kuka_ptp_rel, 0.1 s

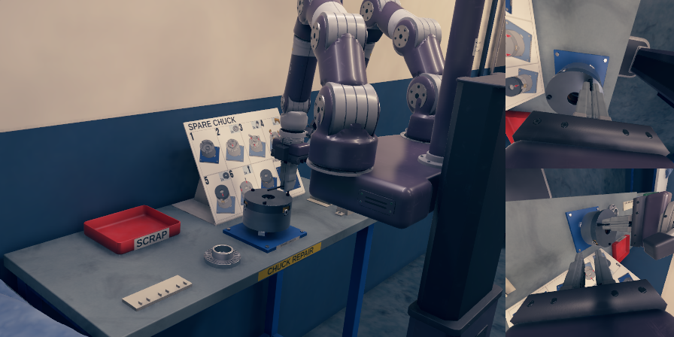R joints 21 36 23 105 55 52 -72, 389 -162 193, -1 71 -71, -2 71 71, 22. L joints -37 36 21 105 -1 19 125, 354 -28 142, 0 1 -100, -100 4 0, 4. Torso joints 860. Base. Camera -486 1050 616, 64 -71 -30, -73 -68 7

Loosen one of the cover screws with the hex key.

L: PTP_REL {A1 -0.01, A2 -0.12, A3 0.18, A4 0.14, A5 0.31, A6 -0.39, A7 3.25}
L: GRIP(0.0)
